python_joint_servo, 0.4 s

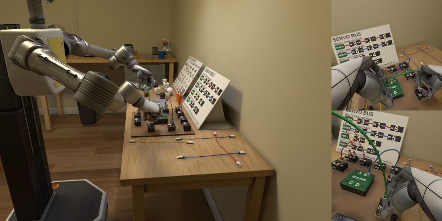R joints 61 56 -93 127 13 -57 122, 556 -77 825, 0 41 -91, 100 -4 -1, 0, tips 18 38 122, 20 61 123, 7 49 67, -11 46 60. L joints 56 52 -67 140 32 -81 109, 531 52 947, 1 -40 -92, -100 -5 1, 0, tips 18 -40 122, 20 -63 123, 7 -48 68, -11 -46 60. Torso joints 679. Base. Camera 488 -1171 1285, 12 93 -35, 99 -12 1
right.servo_j([1.064, 0.985, -1.624, 2.216, 0.233, -0.992, 2.124])
right.gripper.move(0.000)
right.move_thumb(0.018, 0.038, 0.122)
right.move_index(0.020, 0.061, 0.123)
right.move_middle(0.007, 0.049, 0.067)
right.move_ring(-0.011, 0.046, 0.060)
left.servo_j([0.986, 0.915, -1.163, 2.449, 0.550, -1.406, 1.898])
left.gripper.move(0.000)
left.move_thumb(0.018, -0.040, 0.122)
left.move_index(0.020, -0.063, 0.123)
left.move_middle(0.007, -0.048, 0.068)
left.move_ring(-0.011, -0.046, 0.060)
torso.move(0.679)
base.move(0.000, 0.000, 0.000)

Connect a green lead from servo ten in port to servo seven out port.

right.servo_j([1.055, 0.978, -1.622, 2.211, 0.230, -1.005, 2.136])
right.move_thumb(0.021, 0.065, 0.109)
right.move_index(0.024, 0.037, 0.108)
right.move_middle(0.007, 0.048, 0.068)
left.move_thumb(0.021, -0.066, 0.109)
left.move_index(0.024, -0.038, 0.107)
left.move_middle(0.007, -0.048, 0.069)
